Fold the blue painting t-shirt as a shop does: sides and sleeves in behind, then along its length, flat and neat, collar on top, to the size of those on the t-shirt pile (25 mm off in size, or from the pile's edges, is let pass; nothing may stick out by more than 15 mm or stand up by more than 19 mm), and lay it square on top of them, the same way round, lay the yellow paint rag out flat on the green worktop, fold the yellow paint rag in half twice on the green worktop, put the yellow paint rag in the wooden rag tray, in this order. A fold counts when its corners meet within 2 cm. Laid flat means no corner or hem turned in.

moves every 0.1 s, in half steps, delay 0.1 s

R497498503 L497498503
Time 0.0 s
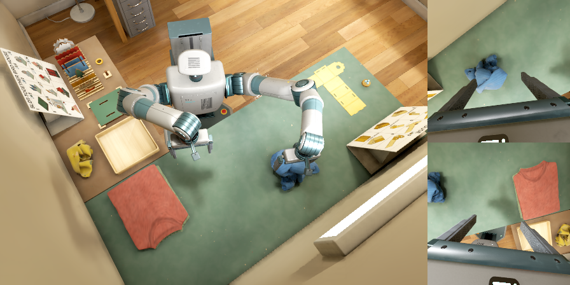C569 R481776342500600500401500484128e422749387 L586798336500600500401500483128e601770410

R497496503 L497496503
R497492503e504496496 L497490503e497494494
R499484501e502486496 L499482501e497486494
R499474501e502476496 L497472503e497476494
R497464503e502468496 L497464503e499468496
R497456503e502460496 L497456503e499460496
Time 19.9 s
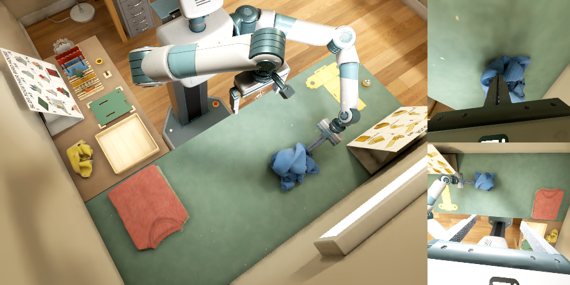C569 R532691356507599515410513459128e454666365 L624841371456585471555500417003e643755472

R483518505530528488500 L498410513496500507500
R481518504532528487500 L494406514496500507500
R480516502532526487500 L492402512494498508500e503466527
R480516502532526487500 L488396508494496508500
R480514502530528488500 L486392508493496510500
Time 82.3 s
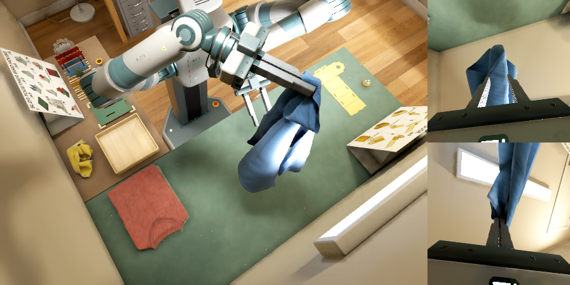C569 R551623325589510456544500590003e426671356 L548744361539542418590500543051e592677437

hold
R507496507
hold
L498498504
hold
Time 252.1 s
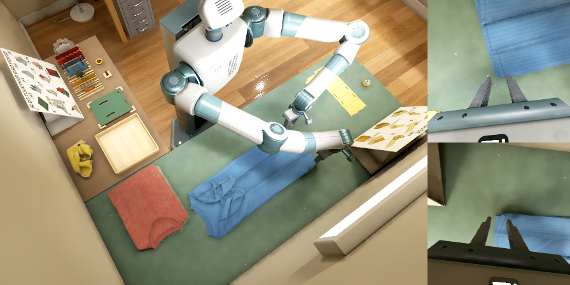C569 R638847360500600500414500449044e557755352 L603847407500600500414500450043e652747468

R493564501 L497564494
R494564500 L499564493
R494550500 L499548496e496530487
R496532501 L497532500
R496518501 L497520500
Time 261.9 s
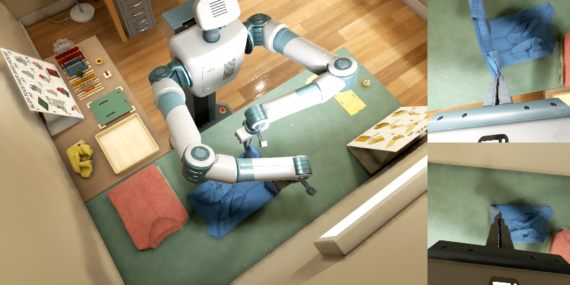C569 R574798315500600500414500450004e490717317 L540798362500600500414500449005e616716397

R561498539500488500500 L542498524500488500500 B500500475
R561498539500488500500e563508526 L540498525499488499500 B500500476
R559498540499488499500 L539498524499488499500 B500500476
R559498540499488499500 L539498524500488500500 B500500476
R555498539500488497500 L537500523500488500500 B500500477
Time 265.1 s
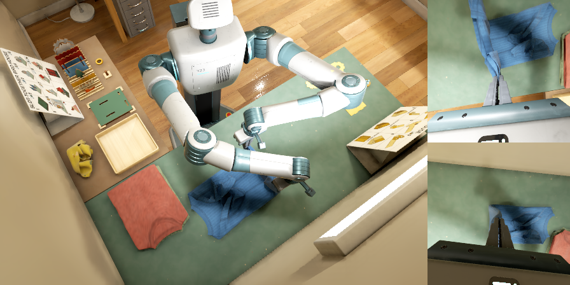C569 R572802313500600500414500449004e489725331 L538802359500600500414500449005e617718379

R449546466 L447546464
R442554461e456528473 L441552460
R436556455 L436554455
R432556454 L434556452
R431556452 L432556454e434540455
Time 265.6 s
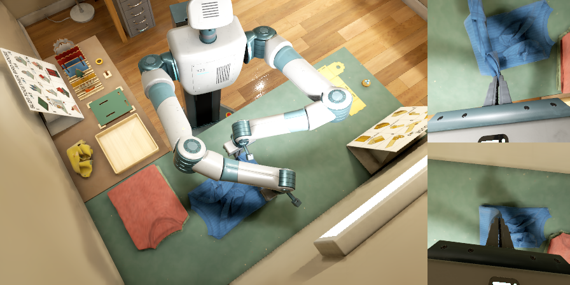C569 R560814304500600500414500449004e478730325 L525814350501600501414501449005e604726369

R431556452 L432558454
R432556451 L434560455
R429558454500502500500e453536481 L435560454
R429558454 L436560455
R429560456 L436560455
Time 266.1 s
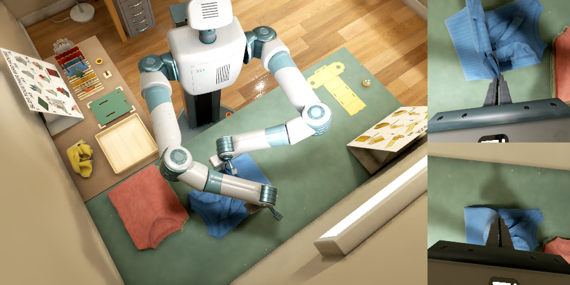C569 R545827293500600500414500450004e467737320 L511827339501600501414501449005e589736360

R432558457 L436560455499502501500
R434558455 L436560455
R432560454e464540490 L436560455
R434560455 L435560457
R436560458 L435558457
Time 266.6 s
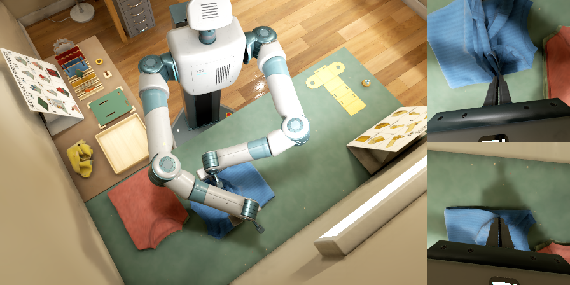C569 R531839284500600501413500450004e457745317 L499839330500600501414501450005e573747355

R441554460 L441556460
R446548463 L445552464
R454540469 L456544470
R464536476 L463536477
R475528482 L472528482
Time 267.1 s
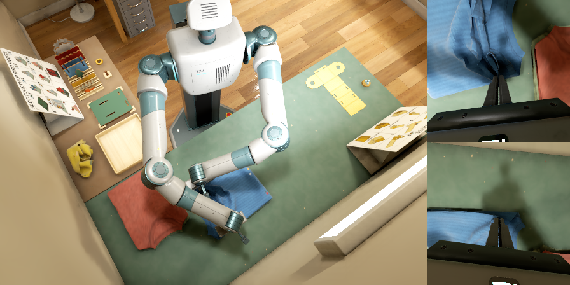C569 R519850275500600501414500450004e451753317 L486851322500600501414501450005e559757354

R478524485 L478522485
R482518487 L482516487
R485514490 L485512490
R490508493e507508502 L489508494
hold
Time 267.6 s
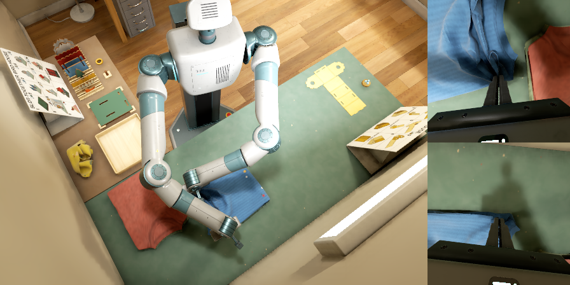C569 R515855272500600500413500450004e449756317 L482855318500600501414500450005e554761354

R499500501
hold
hold
hold
hold
R499500501500500500514 L497500500500500500514
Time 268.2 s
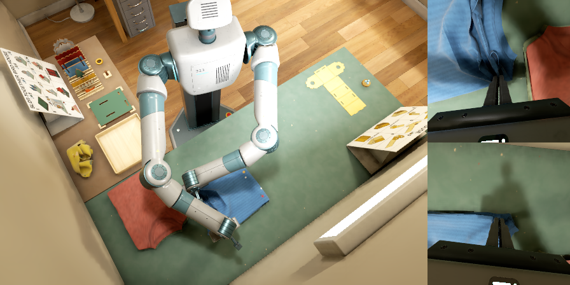C569 R515856271500600500413500450004e450756317 L481856318500600500414500450005e553761354

R497500500500500500510 L494500500500500500509
R494500500 L494500500
R494500500499500499506 L494500500500500500507
R494500500 L496500498
R494500500 L494500497
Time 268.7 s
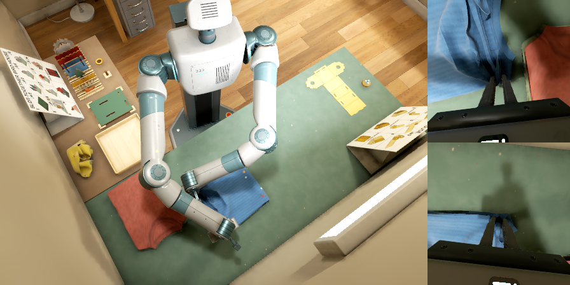C569 R513857271501600500413500450020e448756316 L480856317500600501414500450020e551762354

R490498498 L490500495
R485498495 L486500494
R482498492 L482498492
R481498491 L482498489
R481498491 L482498489
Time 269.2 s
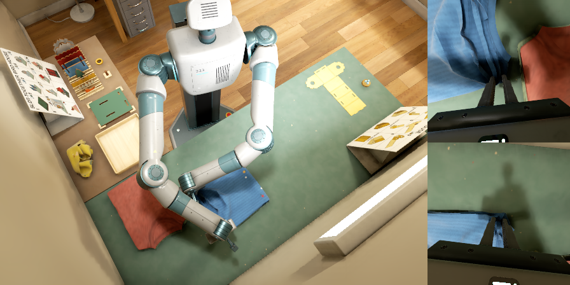C569 R510857269501600500414501450020e446757316 L477857315500600501414501450020e547763354

R481498491 L482498489
R481498491 L482498489
R483496491499500501503 L483496491499500501505
R489486494 L487486495
R494474497 L494476500
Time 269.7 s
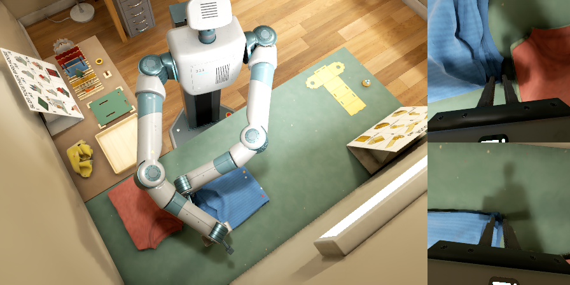C569 R506857267500600500414500450023e444757316 L473856313500600500414500450025e543764355

R497466500 L500468503
R500462503500500500507 L503464503499500499505
R507458507e507476499 L508458506
R514454512501500501505 L512454510500500500505
R518452513 L517450512
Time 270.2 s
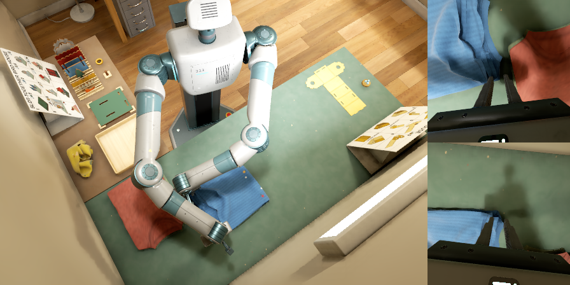C569 R507849267500600500413500450035e443751316 L473849313500600500414500450035e545758354

R519452515500500500505 L518450513500500500505
R518452513 L521452513500500500500
R518452513500500500505 L519452515500500500505
R519450512 L519452515
R519452512 L519454515
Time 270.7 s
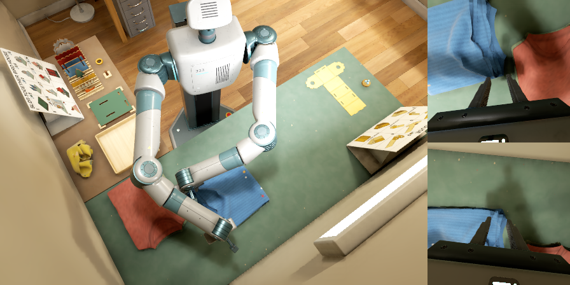C569 R511839269500600500413500450045e444746316 L477839316500600499414500450045e551751354

R512466510 L515468510
hold
hold
L500498503
hold
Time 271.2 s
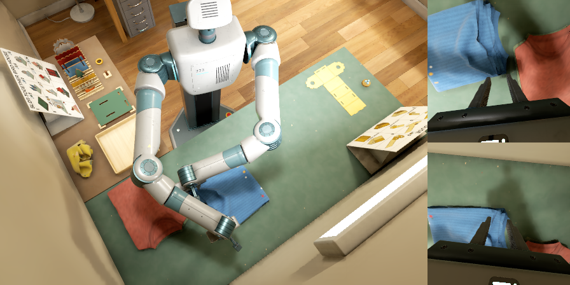C569 R512835270500600500413500450045e444744316 L479835316500600500414500450045e553748353

hold
R506496503 L504498504 B500500499
R513496505500498500500 L511498503500498500500 B500500496
R524498508500496500500 L518498502500496500500 B500500493
R535498508500494500500e541504503 L527498502500494500500 B501499489
R546498512500494500500 L535498503500494500500e531494501 B501499485
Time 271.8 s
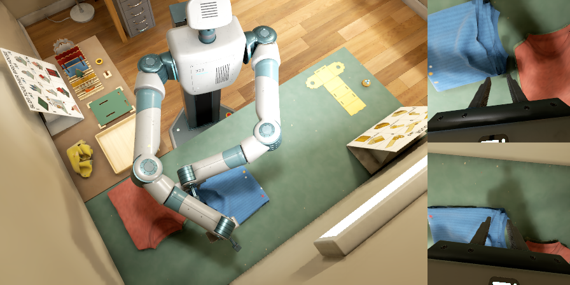C569 R512835270500600500413500450045e444744317 L479835317500600500414500450045e553748352

R556496510500492500500 L544498503500492500500 B501499483
R563498515500490500500 L549496503500490500500 B501499481
R570498517499490501500 L554498505500490500500 B501498479
R572498515497490500500 L557498502500490500500 B501498478
R573496514499490499500 L555498501500490500500 B501499478
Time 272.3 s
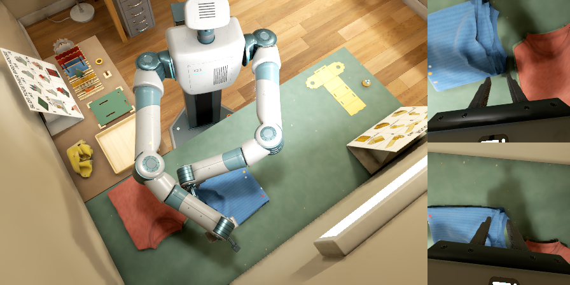C569 R511835270500600500413500450045e446744320 L478835317500600500413500450045e554746347

R570498514500490500500 L555498501500490500500 B501499479
R566498515500490500500 L551498502500490500500 B501499481
R560498515500490500500 L547496503500490500500 B501499483
R549498512 L538496503500492500500 B500499485
R539498510500494500500 L531498501500494500500 B500499489
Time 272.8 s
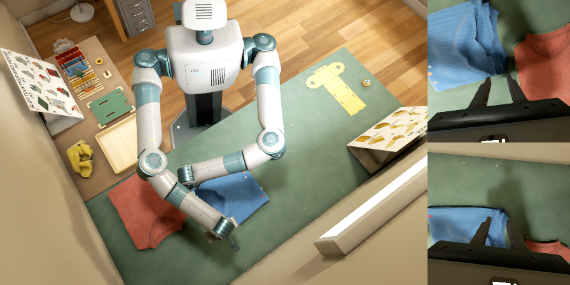C569 R511835270500600500413500450045e448747324 L478835317500600500413500450045e556745342

R528498507 L521498502 B500500493
hold
R508498503
L503498503
hold
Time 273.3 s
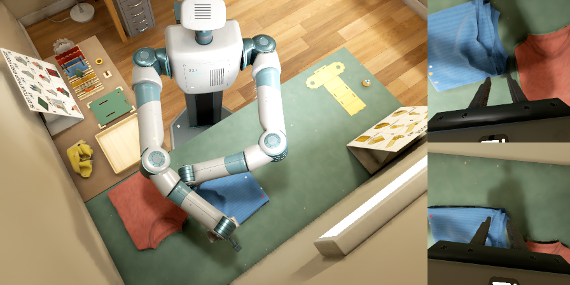C569 R512835270500600501413500450045e450748325 L479835317500600500414500450045e557745341

hold
R494516503500496497505 L499516501503496497504
R489534502503492494500 L497534500503492494500
R483548499506488492500 L497548500506490492500
R482550498506488492500 L497550497506490492500
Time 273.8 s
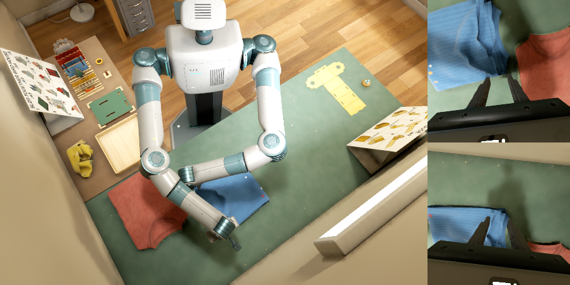C569 R511838270502600502415502448050e448752325 L479838317502600501415502447049e554748341

R483550497506488492500 L499550499506490492500
R486548500504488493500 L500546497503490492500
R490532501503492494505e506524503 L501532499
Re510500502
R500502503499500499497e514486500
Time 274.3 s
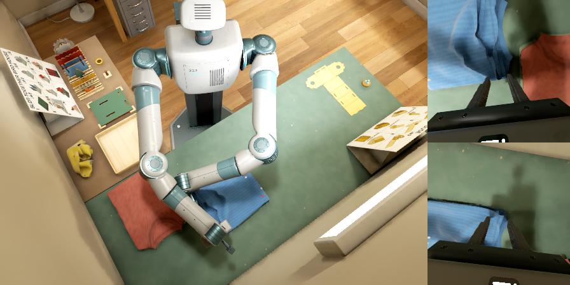C569 R508848269507600506420509441055e447757325 L478848316507600505419509442049e549754341

R500506503499498499500 L500506503501498499500
R496522501502494496500 L499520499503494497500
R490536501503492494500 L496534498504494496500
R492540500e515538505 L493536496
R494534500501498499500 L490532495500498497500
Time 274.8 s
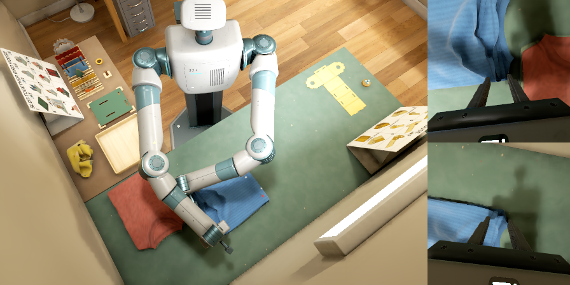C569 R507854269510599507422512438052e447760325 L478853315509599508421512440049e545758342

R499530501500500500505 L492532497
R500526503 L493530498
R499522501500500500497 L496526498
R497518503 L496520498
R497516503 L497518500
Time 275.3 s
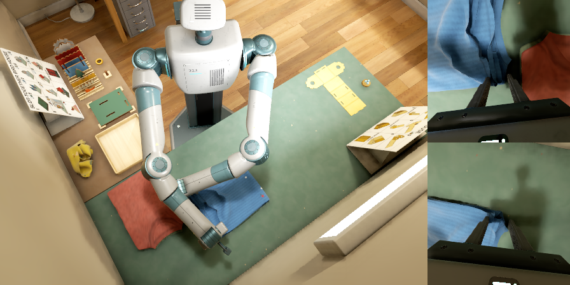C569 R507859268510599508422513438055e449764326 L476859314510599507421512440049e542763343

R497512503 L499514501
hold
R500502503499500501493 L500502503500500500495
R503500506 L504500504
R504500507499500501493 L505500506500500500490
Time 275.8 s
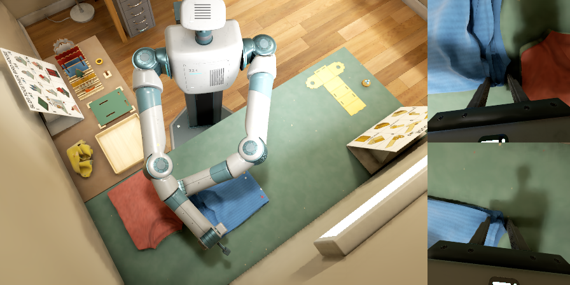C569 R506861268510599508422513438048e450766326 L476861314510599507421513440045e541764343

R507500507 L505500506
R507500507500500500493 L505500506500500500493
R508500509 L508500506
R505500509500500500493 L508502506500500503494
R507500510 L508502506
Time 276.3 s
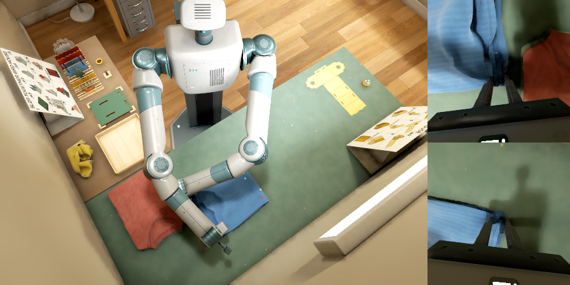C569 R508861269510599508422513438027e450765326 L477861315510599508421513440026e542764343

R505502509499500501493 L508502506500500500493
R507502510 L508500506
R505502509500500500493 L508502506500500500492
R508502509 L508502506
R508502509500500500494 L510504507500500500494
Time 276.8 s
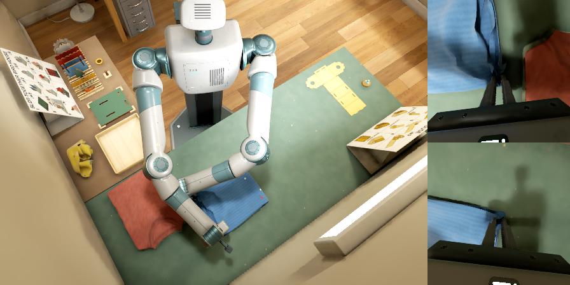C569 R508861270510599507422512438015e450765326 L478861315510599507421512440014e544763342

R510502510 L510504507
R510502510 L508506509500500500495
R508502512 L508506509501500501495
R508502512
R505502509
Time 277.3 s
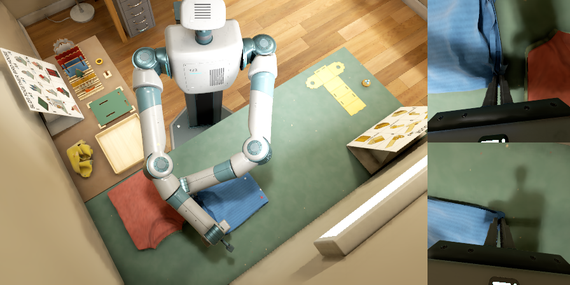C569 R510861271509599507422512438009e450764326 L479860316510599507421512439007e546762342

R504496507 L504502507
R504484507498500504500 L505490509497500503500
R505474506496500507500e514476500 L507478510496500507500
R507464504494500508495 L508470509494500508500
R507462507494500508500 L508464509494500508500
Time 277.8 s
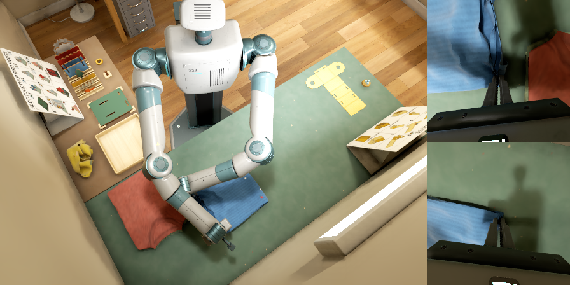C569 R511859272507600506422509438008e450760326 L480858317507600505421509439006e550760342

R507462507494500508500 L507462507494500508500
R504462507494500508500 L505462506494500508500
R505462506494500508500 L505462506494500508500
R505466506494500505500 L505466506
R504478504496500504500 L504476504498500504500
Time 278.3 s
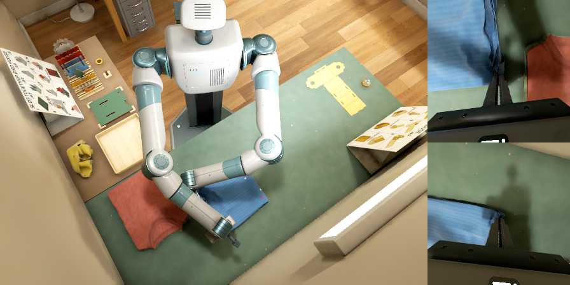C569 R512851273501600501422502438004e451753325 L481851318501600501421501439006e557754341

hold
hold
hold
hold
hold
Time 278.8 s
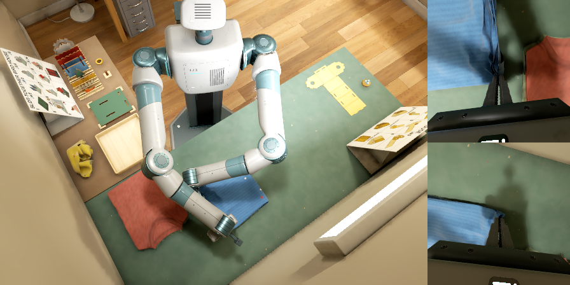C569 R512849273500600500422500438004e451752325 L481849318500600501421500439006e558754341

hold
R498498504
L499500501
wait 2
L500498503
hold
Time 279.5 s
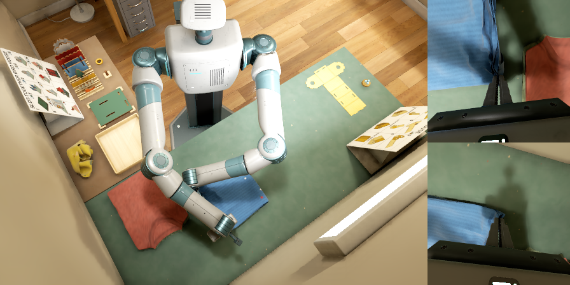C569 R512849273500600500422500438004e451752325 L481849318500600501421500439006e558754341

hold
R500496503 L500496503
R500494503 L503494503
R501488504 L504488504
R503484509 L505484506
R507476510 L505476509
R508470512 L508472512
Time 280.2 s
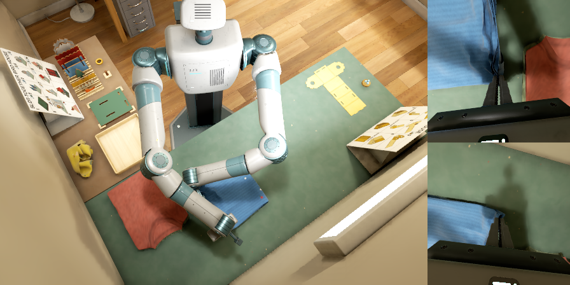C569 R513847274500600500422500438004e450751325 L482847319500600500421500439006e559752341

R511462512e510478502 L511464512e510492499
R514458515e508484500 L514460512e514472500
R515452516e513472502 L515454513
R516446515500502500500 L516446515
R518440516 L519442518
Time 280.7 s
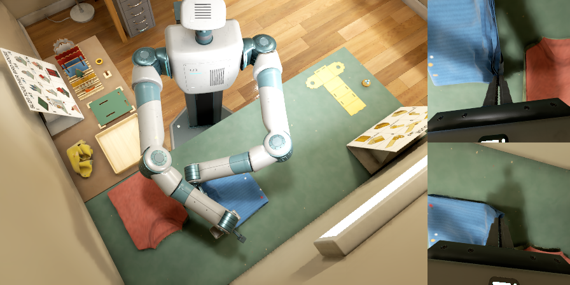C569 R515838276500600500422500438004e451744325 L484838321500600500421500439006e563746342

R521434519 L521434519
R525428524 L523428519
R526424525 L525424524
R525420526500502500500e515456508 L526420525
R523418525 L525420526
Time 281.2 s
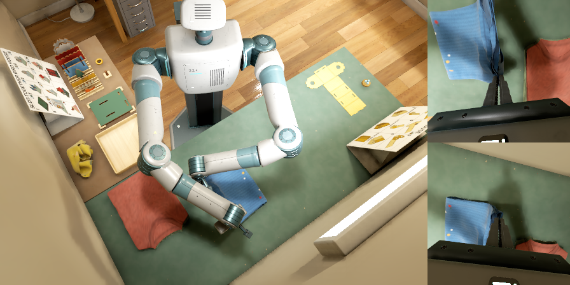C569 R521823280500600499421500439004e452735326 L489823325500600500421500439006e570736343

R520418525 L525420526
R518416525501502501500 L522420526
R512416524e511456512 L519418526e522446515
R509416524 L515418527501502499500
R509418524500502500500 L513416526
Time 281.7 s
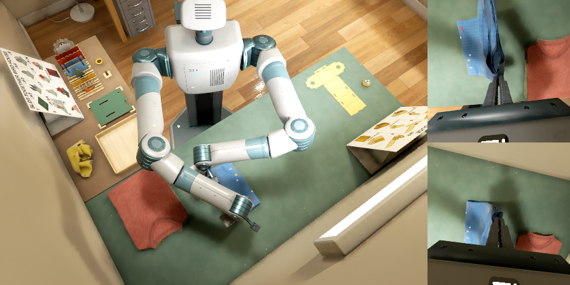C569 R524806285499600500420499440004e453723329 L494806330500600500420500439006e576724347

R509420524 L512416524
R509420524500504500500e508460514 L513416526
R509418524 L513416526
R505420523 L513418526500502500500
R499422520500504500500 L510422526
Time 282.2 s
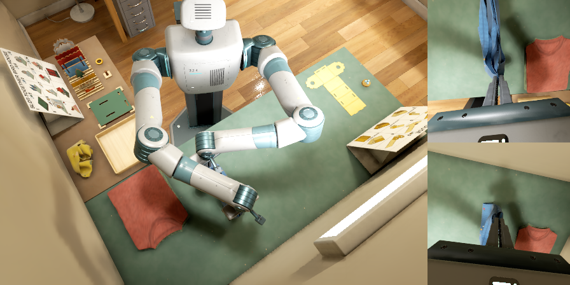C569 R526789289500600500419500441004e453713332 L497788335500600500420500440006e580714351

R484428515500510500500e490462512 L501430524500508500500
R467436512500518500500 L491438525501514499500
R446442507500524500500 L479444525501522499500
R433450505501528499500 L472450526501524499500e476476506
R425454502501530499500e442470508 L468456524500526500500
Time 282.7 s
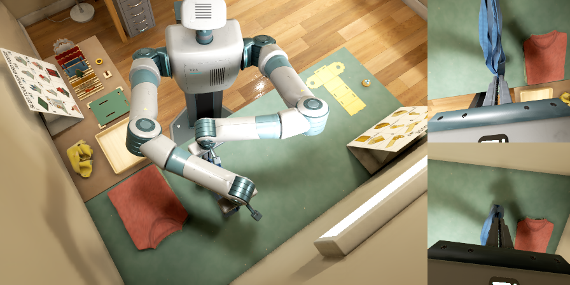C569 R519775291500600499412500452004e445705334 L495775340500600501414500449006e578707353

R422458502500530500500 L467460523500526500500
R415464500500530500500 L467468517500528500500
R408474504501532501500 L465476516500530500500
R399484504501534501500e419486510 L464484514500532500500
R395490505501536501500 L463490513500534500500
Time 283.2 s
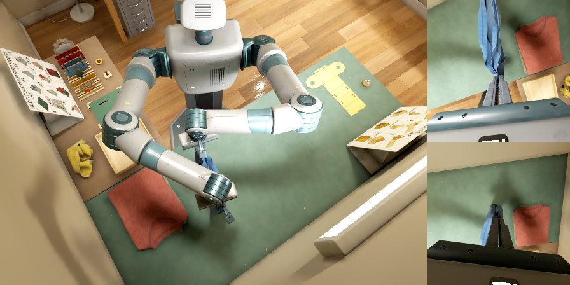C569 R498769291500600500403500476004e428699337 L487769344500600501404500471006e572704353

R395492505500534500500 L461494511499534501500
R398496505500534500500e419492518 L464496511499532501500
R404494505500532500500 L464496511499530501500
R408496507501532501500 L466496510500528500500
R412496508501530501500 L467496509500528500500
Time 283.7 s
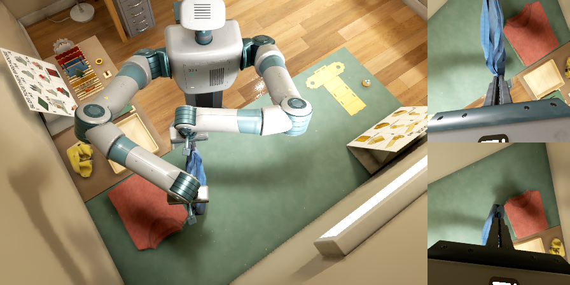C569 R479768292500600500400500498004e409696342 L480768345500600500400500492006e564705351

R418496508501528501500e440498521 L471496507500526500500
R425496510500526500500 L474498508500526500500
R434496512500524500500 L478498509499524501500
R440496512500522500500 L480498511499522501500
R446498512501520501500 L481498509500518500500
